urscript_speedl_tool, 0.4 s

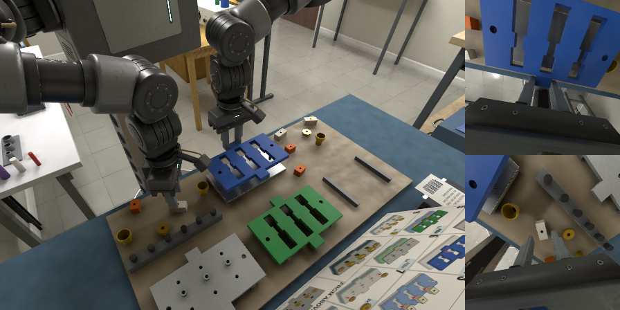R -139 487 351, 0 100 0, -1 0 -100, 35. L -4 475 521, 1 100 1, -82 1 -57, 29. Camera 554, 0 71 71, 100 1 0

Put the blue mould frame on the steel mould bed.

speedl(in_tool([0.000, 0.000, 0.000, 0.00, 0.00, 0.00]), a=5) # right
rq_move(174) # right
speedl(in_tool([0.001, 0.001, 0.024, 0.01, -0.03, -0.01]), a=5) # left
rq_move(255) # left
